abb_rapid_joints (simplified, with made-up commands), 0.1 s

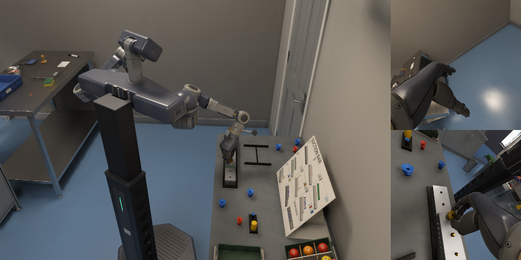R joints -28 79 113 81 -109 -91 136, 355 -292 932, 1 0 -100, -99 13 -1, 9, tips 12 34 123, 24 67 127, 5 50 120, -10 43 55, -22 42 51. L joints 85 76 -60 109 56 -98 44, 426 451 1184, 0 -1 -100, -82 -57 0, 96, tips 15 12 123, 21 -106 124, 4 -106 125, -13 -107 122, -28 -104 102. Torso joints 690. Base. Camera -813 -926 2023, 67 49 -56, 58 -81 -2
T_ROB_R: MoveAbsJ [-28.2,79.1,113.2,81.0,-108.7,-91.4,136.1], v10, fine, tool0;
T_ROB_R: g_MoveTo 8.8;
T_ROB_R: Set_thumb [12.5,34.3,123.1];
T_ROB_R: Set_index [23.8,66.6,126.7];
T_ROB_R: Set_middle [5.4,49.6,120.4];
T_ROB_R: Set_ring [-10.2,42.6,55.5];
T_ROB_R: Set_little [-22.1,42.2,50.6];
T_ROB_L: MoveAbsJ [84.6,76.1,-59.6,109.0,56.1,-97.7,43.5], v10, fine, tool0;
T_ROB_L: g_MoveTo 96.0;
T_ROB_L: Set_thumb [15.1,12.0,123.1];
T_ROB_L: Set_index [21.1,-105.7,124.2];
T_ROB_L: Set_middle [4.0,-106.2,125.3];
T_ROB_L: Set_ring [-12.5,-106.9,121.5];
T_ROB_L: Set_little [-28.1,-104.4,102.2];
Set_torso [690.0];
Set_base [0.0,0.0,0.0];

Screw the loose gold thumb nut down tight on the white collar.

T_ROB_R: MoveAbsJ [-28.1,79.2,113.1,81.3,-108.8,-91.3,136.0], v20, fine, tool0;
T_ROB_R: g_MoveTo 13.9;
T_ROB_R: Set_thumb [13.5,31.3,122.1];
T_ROB_R: Set_index [23.8,69.6,125.7];
T_ROB_R: Set_middle [5.4,53.6,120.4];
T_ROB_R: Set_ring [-10.4,42.4,55.5];
T_ROB_R: Set_little [-21.5,41.7,51.1];
Set_base [0.0,0.1,0.0];
